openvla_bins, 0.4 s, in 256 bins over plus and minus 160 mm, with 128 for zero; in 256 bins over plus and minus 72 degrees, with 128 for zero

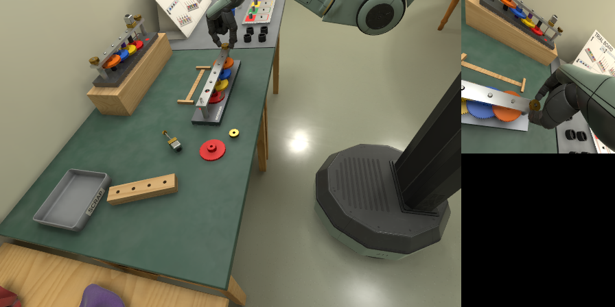R -20 -389 809, 15 61 78, -85 -32 41, 15, tips 19 32 149, 21 81 150, 8 53 89, -14 49 80. Base. Camera 1310, -15 -61 -78

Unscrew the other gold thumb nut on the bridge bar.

128 127 128 136 162 172 34 128 128 128 128 128 128 128 128 128 128 128 128 128 128 128
